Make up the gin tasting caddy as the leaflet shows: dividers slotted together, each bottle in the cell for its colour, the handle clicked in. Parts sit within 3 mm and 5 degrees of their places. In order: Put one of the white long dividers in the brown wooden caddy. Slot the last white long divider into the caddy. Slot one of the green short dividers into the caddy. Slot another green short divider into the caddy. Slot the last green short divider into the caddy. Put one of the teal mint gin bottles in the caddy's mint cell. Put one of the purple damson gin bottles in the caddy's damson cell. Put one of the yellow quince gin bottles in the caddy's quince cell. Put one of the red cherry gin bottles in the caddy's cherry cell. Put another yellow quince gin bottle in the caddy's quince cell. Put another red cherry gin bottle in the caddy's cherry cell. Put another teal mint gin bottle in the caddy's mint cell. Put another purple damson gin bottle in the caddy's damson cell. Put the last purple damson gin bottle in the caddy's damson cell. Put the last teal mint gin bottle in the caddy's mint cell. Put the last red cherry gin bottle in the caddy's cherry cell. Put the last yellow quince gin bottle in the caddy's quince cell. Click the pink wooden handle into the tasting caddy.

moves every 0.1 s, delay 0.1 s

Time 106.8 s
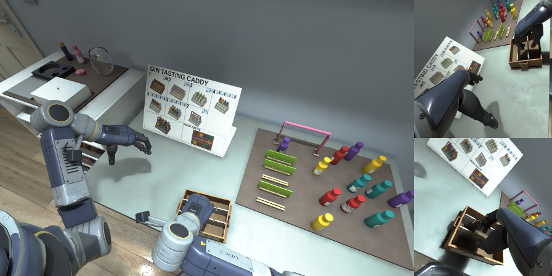C551 R490654297502600506536493593021t515528625i524565626m507564626r490540566l478539559e550631243 L437629334500600500408500461096t515512623i521394624m504394625r487393622l472396602e429624271

R524482507
R535490510499500501500
R542496513
R545499515499500500500
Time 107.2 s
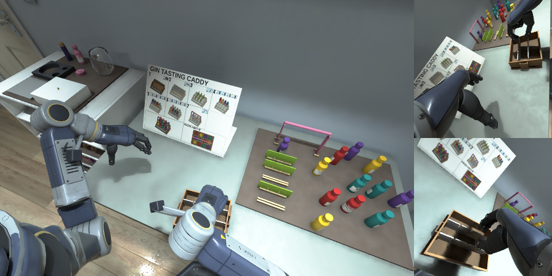C551 R502648301501600505536495593021t515528625i524565626m507564626r490540566l478539559e553631240 L437629334500600500408500461096t515512623i521394624m504394625r487393622l472396602e429624271

R546499516
R546500516499501500500
R545500515
R545500516500500500500
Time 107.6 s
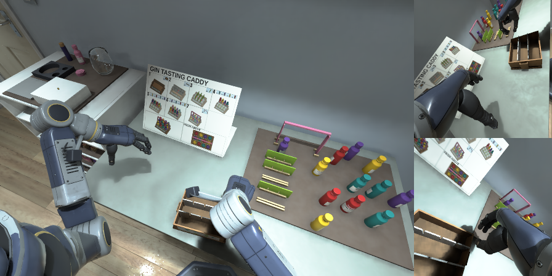C551 R521648308501600503537497593021t515528625i524565626m507564626r490540566l478539559e557631228 L437629334500600500408500461096t515512623i521394624m504394625r487393622l472396602e429624271

R545500516500500500500
R546500515499500501500
R547500514
R546500514
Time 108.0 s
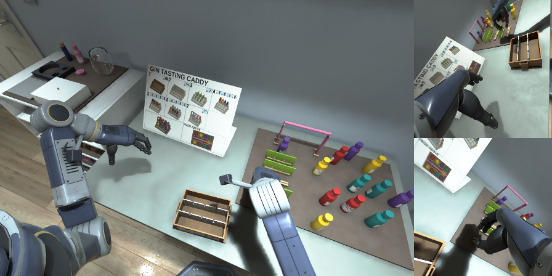C551 R541648315500600501536499593021t515528625i524565626m507564626r490540566l478539559e556631223 L437629334500600500408500461096t515512623i521394624m504394625r487393622l472396602e429624271

R544501514499501500500
R537507512
R528513509
R515518505
